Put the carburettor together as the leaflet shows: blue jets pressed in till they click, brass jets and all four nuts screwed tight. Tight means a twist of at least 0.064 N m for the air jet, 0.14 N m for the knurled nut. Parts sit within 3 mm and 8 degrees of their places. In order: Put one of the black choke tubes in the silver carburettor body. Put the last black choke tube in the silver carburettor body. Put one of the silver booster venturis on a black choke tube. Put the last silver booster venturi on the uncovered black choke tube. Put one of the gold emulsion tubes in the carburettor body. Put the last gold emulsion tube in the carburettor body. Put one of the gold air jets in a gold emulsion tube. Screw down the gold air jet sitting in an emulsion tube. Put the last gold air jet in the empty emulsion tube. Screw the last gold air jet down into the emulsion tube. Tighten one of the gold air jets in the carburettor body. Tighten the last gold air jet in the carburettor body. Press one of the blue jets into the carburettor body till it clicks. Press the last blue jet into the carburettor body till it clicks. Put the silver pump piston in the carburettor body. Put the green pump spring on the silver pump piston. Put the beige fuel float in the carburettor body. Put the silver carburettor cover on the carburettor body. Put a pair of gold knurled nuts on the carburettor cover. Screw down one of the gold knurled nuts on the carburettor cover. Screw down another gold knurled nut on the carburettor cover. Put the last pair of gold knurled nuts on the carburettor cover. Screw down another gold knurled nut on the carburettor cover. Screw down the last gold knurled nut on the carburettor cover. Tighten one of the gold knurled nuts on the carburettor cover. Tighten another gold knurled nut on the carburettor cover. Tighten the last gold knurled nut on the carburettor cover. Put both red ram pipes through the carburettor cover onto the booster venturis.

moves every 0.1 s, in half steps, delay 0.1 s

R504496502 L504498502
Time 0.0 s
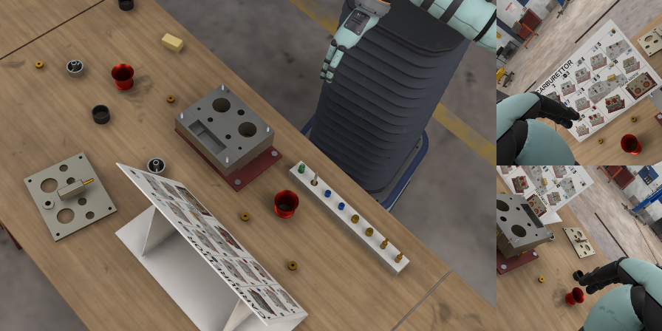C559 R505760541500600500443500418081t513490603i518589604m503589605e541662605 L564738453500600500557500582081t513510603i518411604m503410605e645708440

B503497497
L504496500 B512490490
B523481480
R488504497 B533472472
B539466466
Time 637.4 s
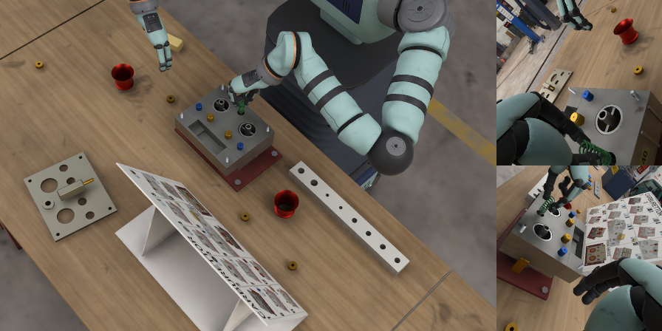C559 R472792494501600500539500408054t513506605i518573605m503572605e461762587 L520799468499600500598501522003t514471604i514449606m506462552e594768419

hold
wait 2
L502498500
L502502500
L502506502
L504508502
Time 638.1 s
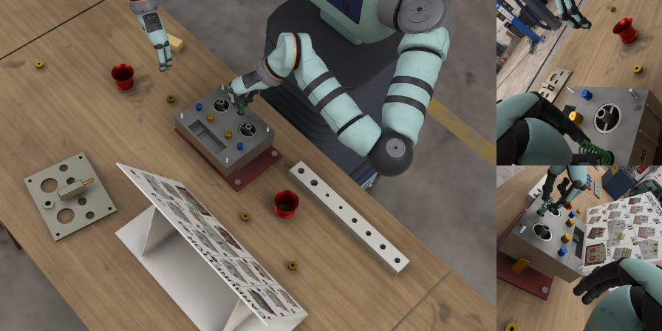C559 R472792494501600500539500408054t513506605i518573605m503572605e461762587 L520799468499600500598501522003t514471604i514449606m506462552e594769420

L502496500
L502492500
hold
hold
hold
hold
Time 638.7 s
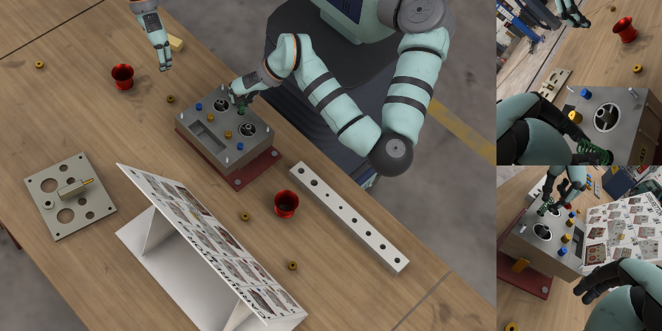C559 R472792494501600500539500408054t513506605i518573605m503572605e461762587 L521799468499600500598501522002t514471604i514450605m506462552e594769420

Lt500495499i500506498
Lt500499500i500501500
Lt500501500i500499500
Lt500501500i500498500
L504496502t500502500i500498500
Lt500502500i500497500
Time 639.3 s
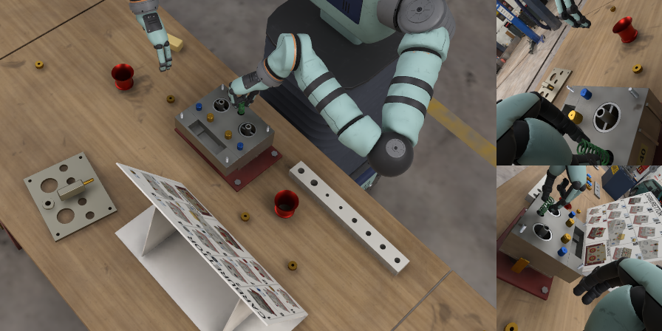C559 R472792494501600500539500408054t513506605i518573605m503572605e461762587 L521799468499600500598501522005t513473604i513448606m506462552e594769420

Lt500507500i500493500m500500502
Lt500507500i500493500m500501506
Lt500506500m500502506
Lt500504500m499501506
Lm499500505
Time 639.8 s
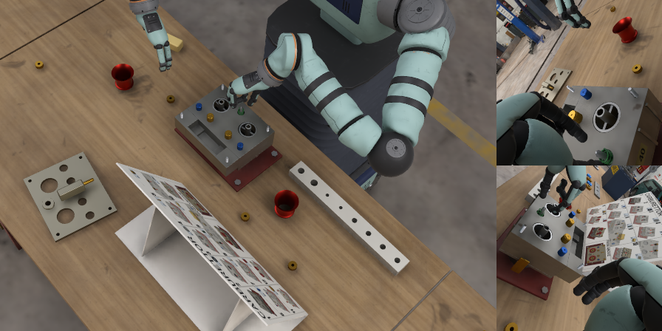C559 R472792494501600500539500408054t513506605i518573605m503572605e461762587 L521799468499600500598501522015t513480604i513440606m506463558e594769419

hold
Lm500500502
hold
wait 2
R503498508500498500500t500496500i500504500m500505500 L502490500
R504500516500494500500t500493500i500507500m500508500 L504482498500502498500
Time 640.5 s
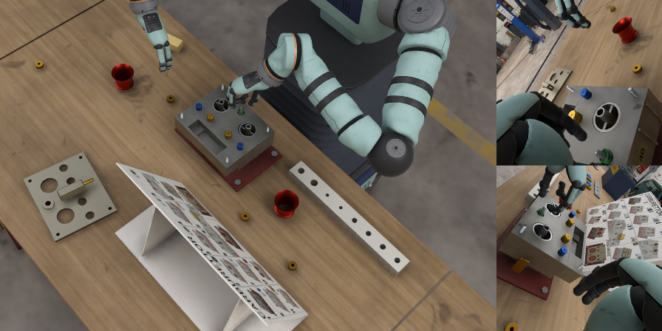C559 R472792494501600500539500408054t513506605i518573605m503572605e461762587 L521799468499600500598501522017t513481604i513440606m505463562e594768419

R505502526500488500500 L506470497500506498500
R504506538500482500500 L508462495500508500500
R505510552500476500500 L514468482500512500500
R507510564500472500500i500501500 L521480466500516500500
R506514574500468500500 L527490449500522500500
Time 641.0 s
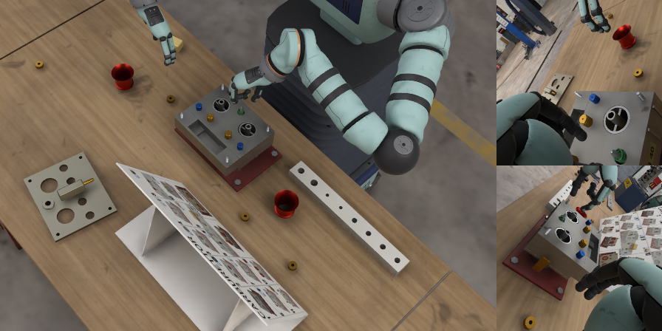C559 R473795505501600500553499415068t513499605i518579606m503580605e463762597 L523792465500600500599500514017t513481604i513440606m505463562e600763417

R502516580500466500500 L534496436500526500500
R502516580502466500500 L535496428500528500500
R504516576502466500500 L534496424500528500500e578502500
R505518572502466500500 L534496424500528500500e569502503
R505520566502468500500 L535498426498528500500e559498504
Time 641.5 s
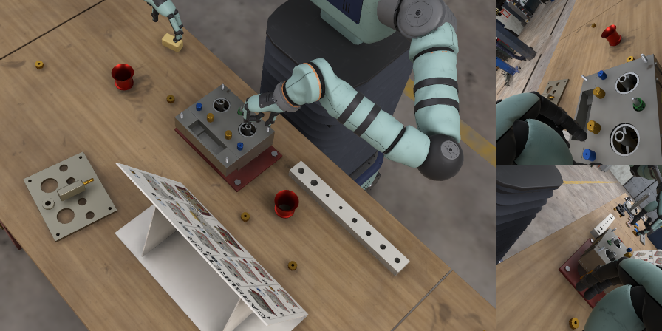C559 R474800525501600499577499436069t513499605i518580606m503580605e468758611 L531791446500600501599500489017t513481604i513440606m505463562e622763415

R505528552502474500500 L535498430498528500500e547496505
R504536538502482500500 L533496432500528500500e535496504
R504548524 L528498441500524500500e523498504
R507554513 L525498449500520498500e512500503
R507546507 L520496460498516498500
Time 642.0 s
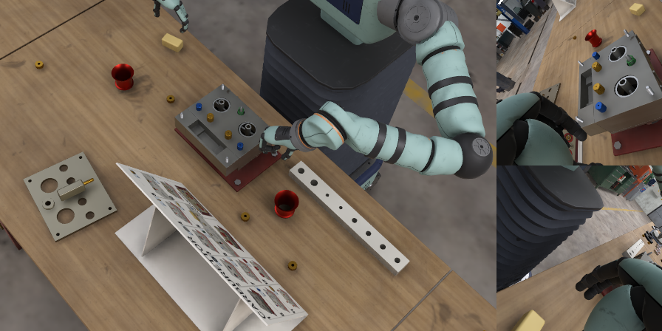C559 R475810536501600500587499450069t513499605i518580606m503580605e472762616 L539791428499600501594501465017t513481604i513440606m505463562e632762416

R505536506500498502500 L517498470498514500500
R502526504 L514498476500510500500
R502520502500500500500 L512500483500506498500
R502512500 L509500489498504500500
R502506500 L507498493498504500500
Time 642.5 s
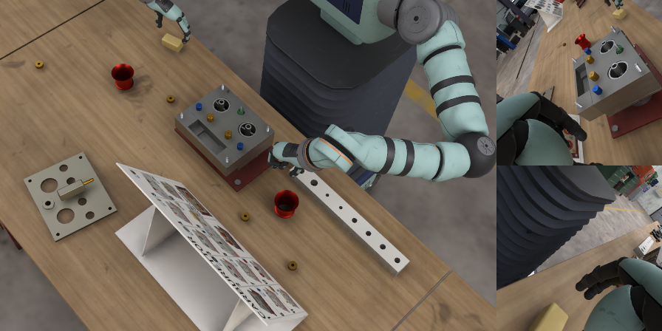C559 R475820537501600500587499451069t513499605i518580606m503580605e473767616 L543791420500600501590500456017t513481604i513440606m505463562e633762417

hold
hold
hold
R500504502500498500500
R500514504500496500500
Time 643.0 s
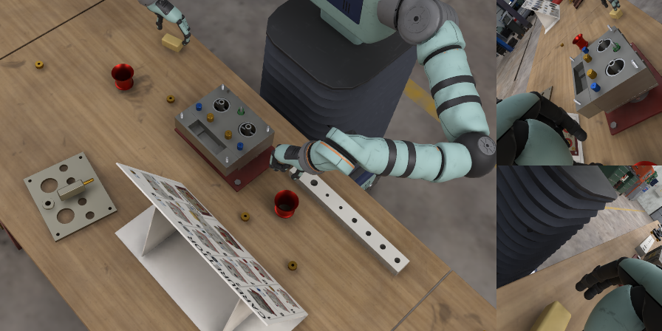C559 R475821537501600500587499451069t513499605i518580606m503580605e473767615 L543791420500600500589500454017t513481604i513440606m505463562e633762417

R503520506500496500500
R501522506500496502500 L502496500
R500522502
R502518500
R502512502
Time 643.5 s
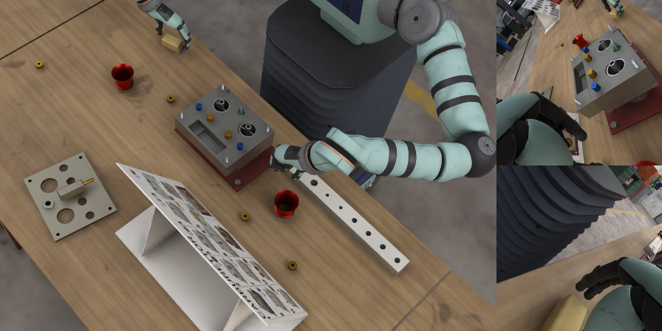C559 R475827537500600500589500454069t513499605i518580606m503580605e473771615 L543791419500600500589500454017t513481604i513440606m505463562e633762417

R502506502
R502502500
hold
hold
R500496502t500502500i500498500m500497500
Rt500504500i500496500m500494501
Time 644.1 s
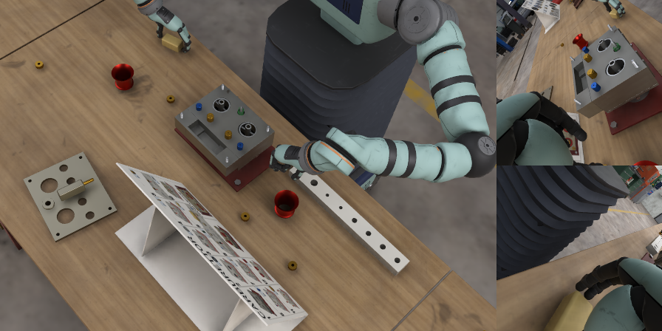C559 R475829537500600500589500453068t513499605i518580606m503580605e474772615 L543791419500600500589500454017t513481604i513440606m505463562e633762417

Rt500504500i500496500
Rt500504500i500496500m500495500
Rt500504500i500496500m500495500
Rt500504500i500496500m500495500
Rt500504500i500496500m500495500
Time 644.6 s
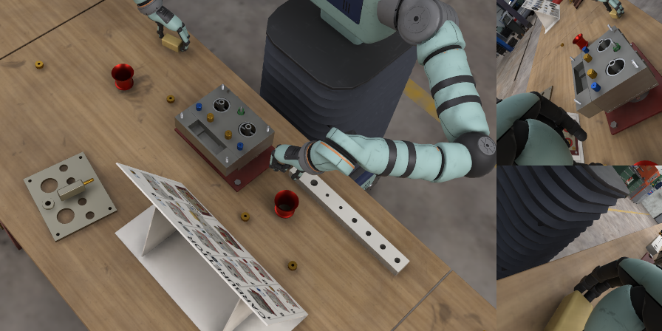C559 R475829537500600500589500453055t513505605i518573605m503571605e474772615 L543791419500600500589500454017t513481604i513440606m505463562e633762417

Rt500504500i500496500m500495500
Rt500504500i500496500m500495500
Rt500499500i500495500m501500500
Ri500495500
Rt500501500i500500499m500499500
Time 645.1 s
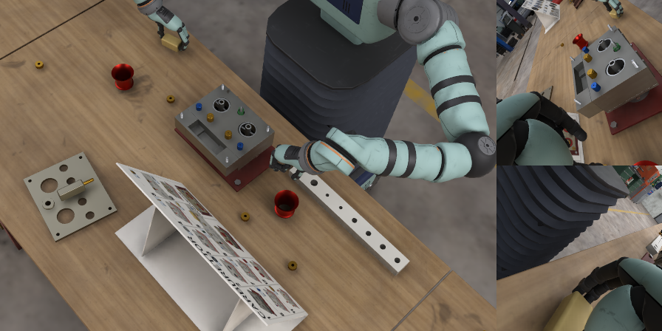C559 R475829537500600500589500453051t513505605i518568606m504569606e474772615 L543791419500600500589500454017t513481604i513440606m505463562e633762417

Rt500507500i500499500m500497499
Rt500512500i500497500m500495499
R502496502t500513499i500494500
R500488502t500511499m500495499
R500478502i500493499
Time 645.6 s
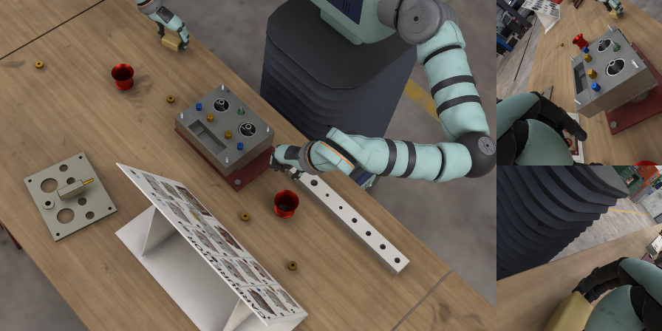C559 R475828537500600500588500453048t513508605i518568605m504568605e473772615 L543791419500600500589500454017t513481604i513440606m505463562e633762417

R502462502m500494499
R504448500
R505440493
R506434483500502498500
R511426467500506498500
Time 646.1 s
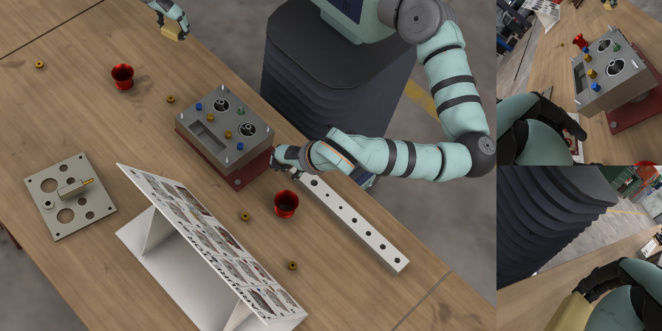C559 R476814536500600500588500453048t513507604i518567605m504567605e471764615 L543791419500600500589500454017t513481604i513440606m505463562e633762417

R517422452500508500500
R520424444500510500500
R522430437498510498500
R525446427498510500500
R528464419498510500500
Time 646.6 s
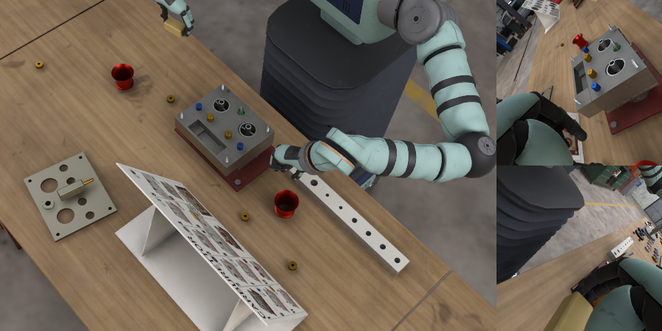C559 R481796519500600500584500445048t513507604i518567605m504567605e464760602 L543791419500600500589500454017t513481604i513440606m505463562e633762417

R529480411498510498500t501512499m500496499
R528492405500510500500
R528498405498510500500
R531498408498510500500
R529500411498510500500
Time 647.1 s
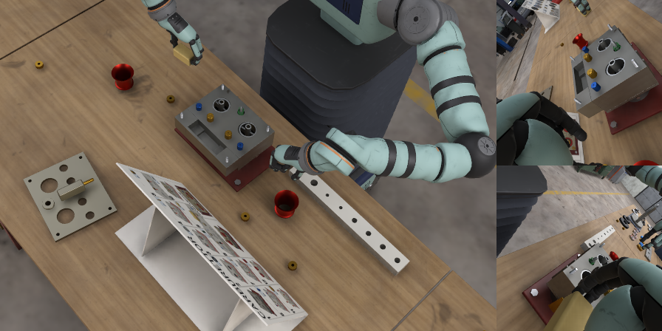C559 R488793493501600501578500438047t513508604i518568605m504567605e460764576 L543791419500600500589500454017t513481604i513440606m505463562e633762417

R527500411498510500500
R529500407496510500500
R531500406496510500500e523514407
R531500410498510502500
R530500417498508502500
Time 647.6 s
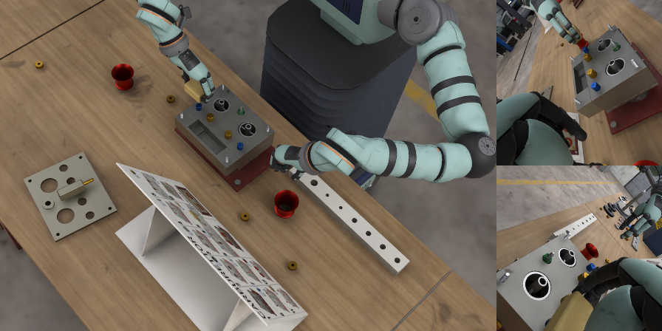C559 R496794467501600501573500431047t513508604i518568605m504567605e465766551 L544791419500600500589500454017t513481604i513440606m505463562e633762417

R527498427496508500500
R522498437496508500500
R515502450498506500500
R509510467498504500500
R504522481
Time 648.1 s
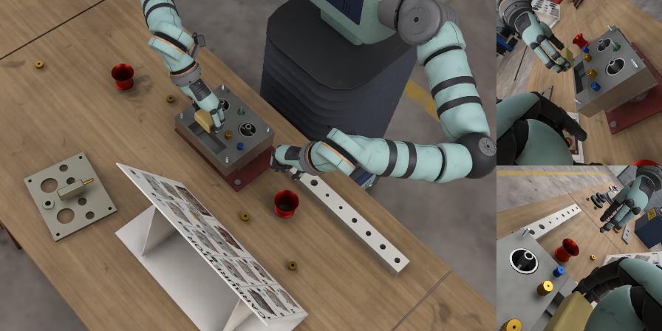C559 R501795451501600501569500427047t513508604i518568605m504567605e471765537 L544791419500600500589500454017t513481604i513440606m505463562e633762417

R501528492
R502526500
R502520504
R501512506
R501506506
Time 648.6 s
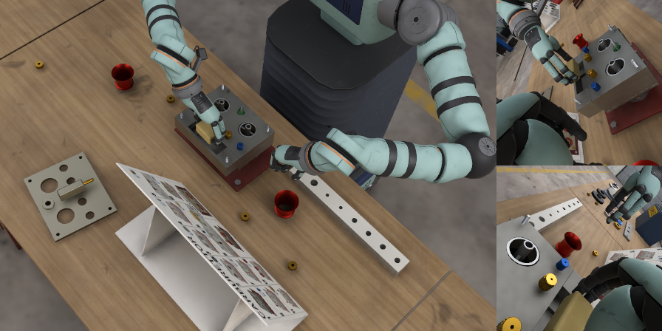C559 R502801450501600500568500427047t513508604i518568605m504567605e473769536 L544791419500600500589500454017t513481604i513440606m505463562e633762417

hold
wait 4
R498496504
hold
hold
hold
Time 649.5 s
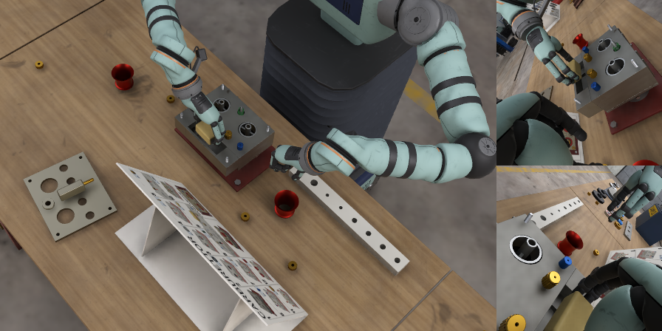C559 R501802450501600500568499427047t513508604i518568605m504567605e472770537 L544791419500600500589500454017t513481604i513440606m505463562e633762417

R500500504
R501502506
R501504506
R501506506
R501506506
R500506504
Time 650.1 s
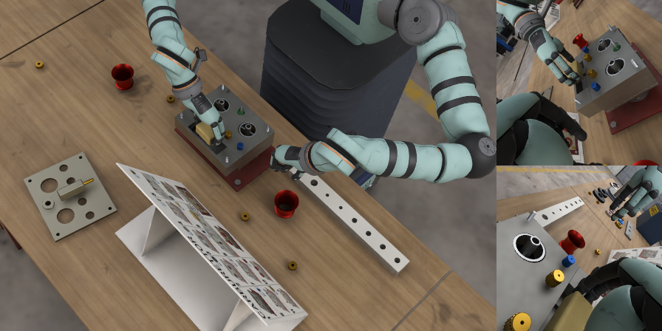C559 R501804451501600500568500427047t513508604i518568605m504567605e472771537 L544791419500600500589500454017t513481604i513440606m505463562e633762417

R500506504
R500506504
R500506502
R500506502
R500506502
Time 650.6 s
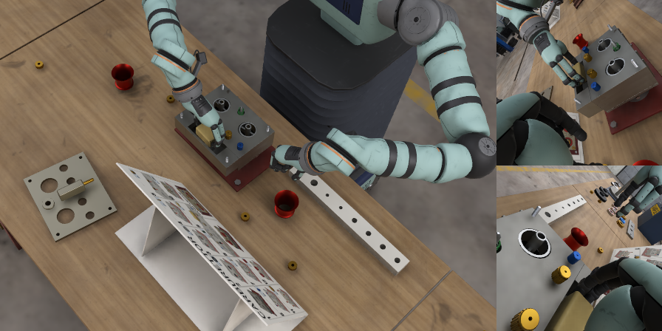C559 R501806451501600500568500427047t513508604i518568605m504567605e473772538 L544791419500600500589500454017t513481604i513440606m505463562e633762417

R500506504
R500508504
R500506504
R500506504
R500506504
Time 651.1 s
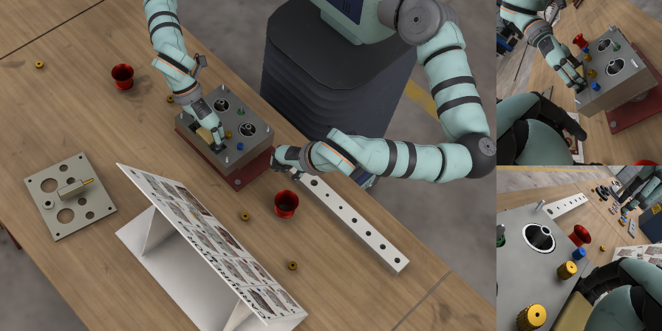C559 R501809451501600500568499427047t513508604i518568605m504567605e473774538 L544791419500600500589500454017t513481604i513440606m505463562e633762417

R500508504
R500496504
hold
hold
hold
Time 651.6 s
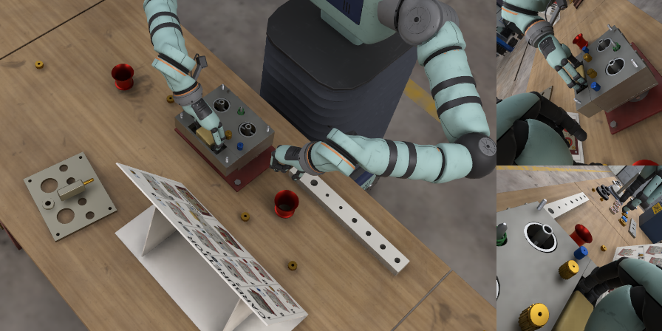C559 R501809451501600500568500427048t513508604i518568605m504568605e473774538 L544791419500600500589500454017t513481604i513440606m505463562e633762417

hold
R500496502
hold
R502496500
R502496500
R500498500
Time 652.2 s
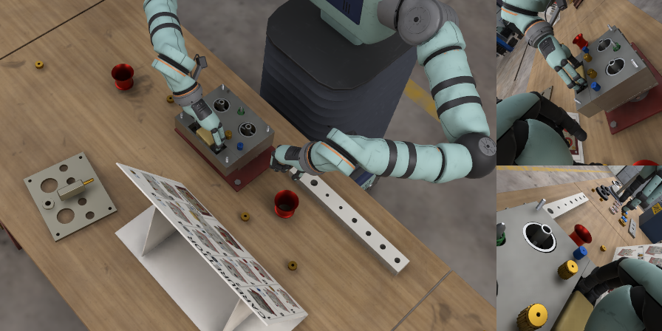C559 R502809450501600500568500427048t513508604i518568605m504568605e473774538 L544791419500600500589500454017t513481604i513440606m505463562e633762417

R500500500
R500502502
R500504504
R500502504
R500502504
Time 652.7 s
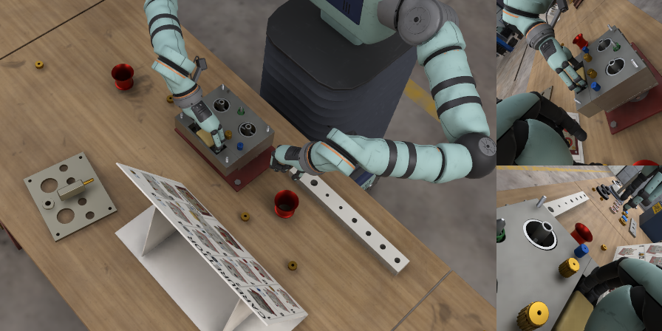C559 R501810450501600500568500427048t513508604i518568605m504568605e474774538 L544791419500600500589500454017t513481604i513440606m505463562e633762417

R500502504
R500502502
hold
R500496502
R500498502
hold
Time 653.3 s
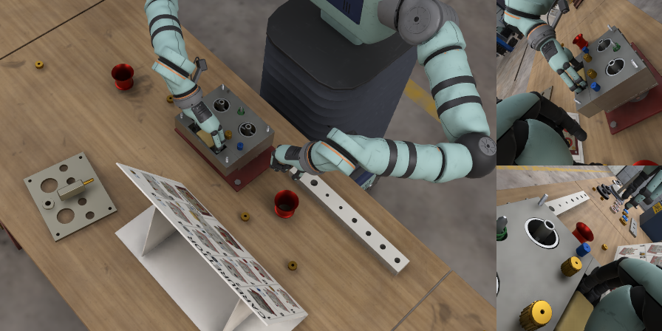C559 R502811450501600500568500427048t513508604i518568605m504568605e474775538 L544791419500600500589500454017t513481604i513440606m505463562e633762417

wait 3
Rt500509500i499495500
Rt500504500i500498500m500498500
Rt500499500i500501500m500501500
Rt500499500
Rt500499500i500502500m500502500
Rt500498500i500503500m500503500
Rt500498500m500503500
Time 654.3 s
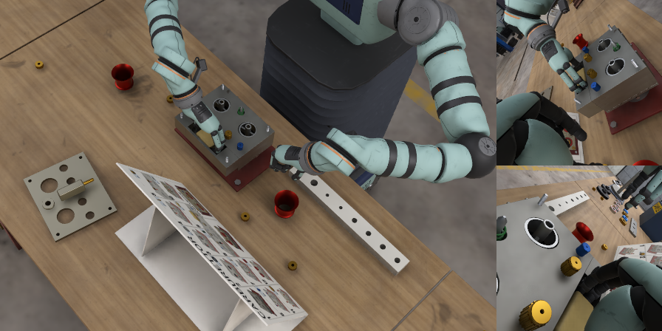C559 R501811450501600500568499427052t513505604i518570605m503569605e474775538 L544791419500600500589500454017t513481604i513440606m505463562e633762417

Rt500498500i500503500m500504500
Rt500498500
Ri500501500m500504500
Rt500498500m500504501
Rm500505501
Ri500499500
Rt500501500m500505500
Rt500502500m500505500
hold
R502492502m500505500
R502484502
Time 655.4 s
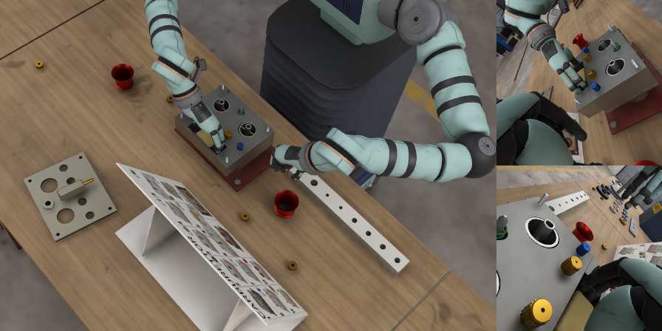C559 R501811450501600500568499427055t514504604i518572605m504571605e474775538 L544791419500600500589500454017t513481604i513440606m505463562e633762417

R502476502m500505500
R502472502
R500470502i500501500m500500501
R498470502t499501500m500498500
R497462506m500497500
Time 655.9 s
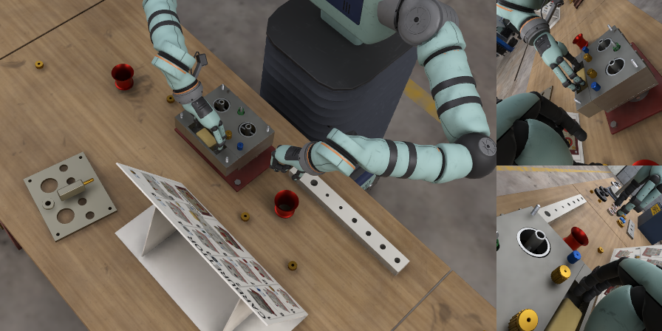C559 R502805450500600500568500427057t514504604i518572605m504576605e473771537 L544791419500600500589500454017t513481604i513440606m505463562e633762417

R493454511
R483450512498502502500t500501500
R467452513496504504500t500501500
R444468518493506511500
R422492520490510515500
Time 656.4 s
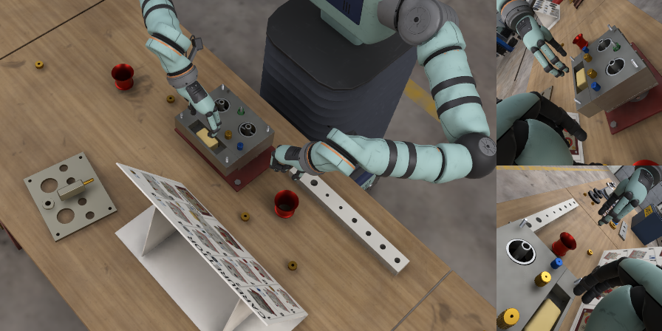C559 R496793452498600498567500426055t513505604i518573605m504573605e468764541 L544791419500600500589500454017t513481604i513440606m505463562e633762417

R410506521486512518500
R406508520486512520500
R404510522486512520500
R402514524486514520500
R404518522486514520500
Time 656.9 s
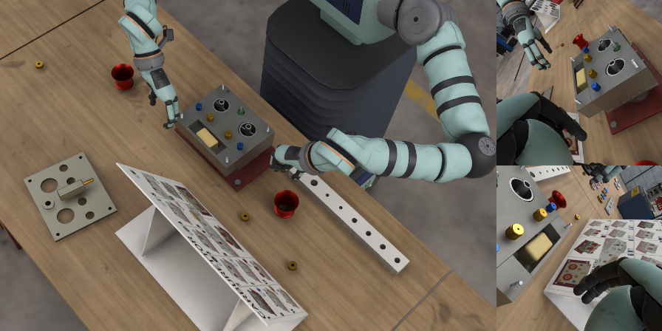C559 R469795457480597486558500418055t513505604i518573605m504573605e464767554 L544791419500600500589500454017t513481604i513440606m505463562e633762417

R409522515486512522500
R416530507486510524500
R423536498486510522500
R435540493488510519500
R445538494492508517500
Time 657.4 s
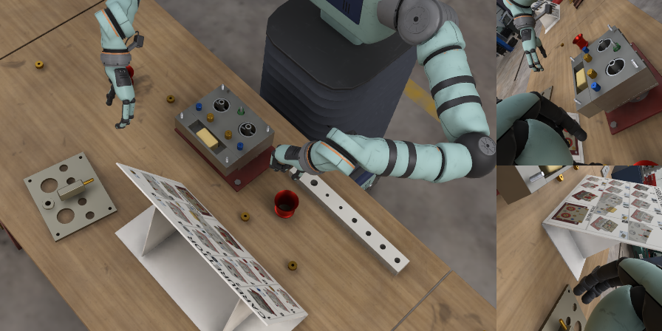C559 R445804459460589478549500413055t513505604i518573605m504573605e465774559 L544791419500600500589500454017t513481604i513440606m505463562e633762417

R457530494493506515500
R467522493493504513500
R475514495495504509500
R481510496497504506500
R488504497496502504500
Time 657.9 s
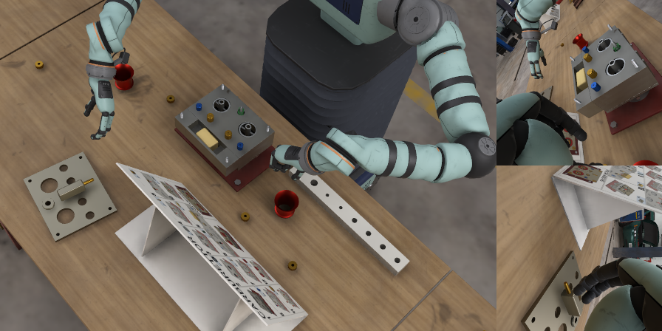C559 R434811457450583476544501410055t513505604i518573605m504573605e467777557 L544791419500600500589500454017t513481604i513440606m505463562e633762417

R492500499
hold
hold
hold
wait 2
B507500508
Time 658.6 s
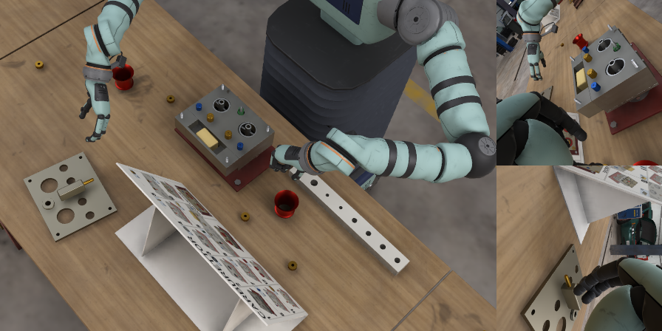C559 R432812456449582475544500410055t513505604i518573605m504573605e467778556 L544791419500600500589500454017t513481604i513440606m505463562e633762417

B519500523
R498502496500500500500 B530501535
B532501537
B525501528
B512500513
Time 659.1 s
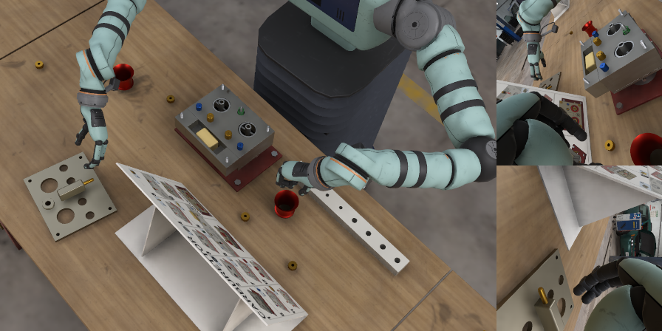C559 R432813431452582470553500415055t513505604i518573605m504573605e457778533 L547792405500600501593500464017t513481604i513440606m505463562e637762413

hold
hold
hold
hold
hold
